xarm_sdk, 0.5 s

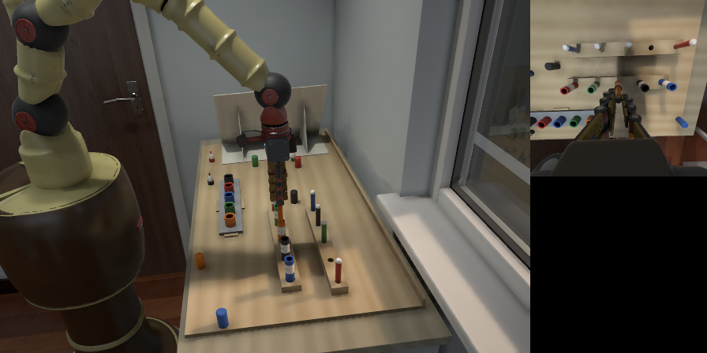R 614 -162 176, 0 0 -100, 0 -100 0, 12. Base. Camera 526 -1025 732, 6 87 -49, 99 -10 -7
arm.set_servo_cartesian([614.4, -162.3, 176.5, -179.9, -0.1, -0.3])
arm.set_gripper_position(75)
base.move(0.0, 0.0, 0.0)

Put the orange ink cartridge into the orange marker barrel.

arm.set_servo_cartesian([613.8, -161.1, 140.1, -179.8, -0.4, -0.3])
arm.set_gripper_position(46)
base.move(0.2, -0.1, 0.0)
